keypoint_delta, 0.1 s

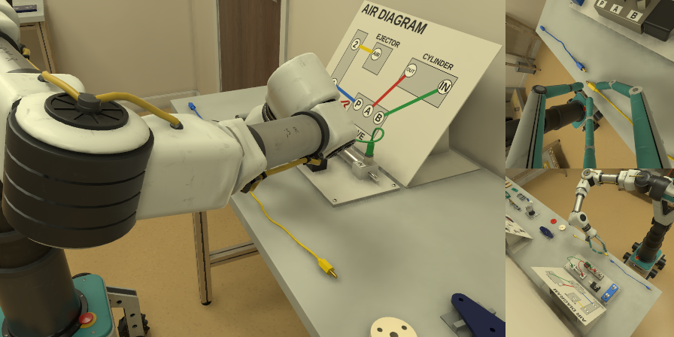R -23 452 749, -31 76 57, 37 65 -67, 29, tips 0 -21 199, 18 10 199, -18 11 200. Base. Camera 494, 0 52 85, 100 0 0

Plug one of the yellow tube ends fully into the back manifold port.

R499503502497497504501502497t500500500i500500500m500501499 B500500500
